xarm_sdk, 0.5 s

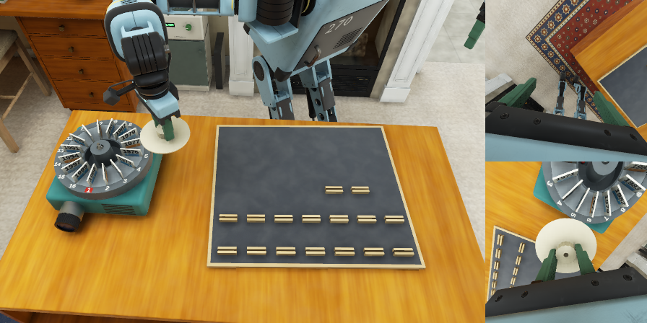R 165 -638 193, 0 0 -100, -100 -5 0, 35. L 407 145 284, 0 0 -100, 0 -100 0, 110. Base. Camera 736 -804 818, -50 34 -80, 56 83 0
right.set_servo_cartesian([164.7, -638.1, 193.3, -179.9, 0.3, -86.9])
right.set_gripper_position(268)
left.set_servo_cartesian([407.2, 145.2, 283.8, 179.9, 0.0, 0.1])
left.set_gripper_position(850)
base.move(0.0, 0.0, 0.0)

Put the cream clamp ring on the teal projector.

right.set_servo_cartesian([104.4, -728.7, 188.4, -179.9, 0.0, -86.9])
right.set_gripper_position(232)
left.set_servo_cartesian([407.3, 145.1, 284.0, 180.0, 0.0, 0.1])
base.move(-0.1, -0.1, 0.0)
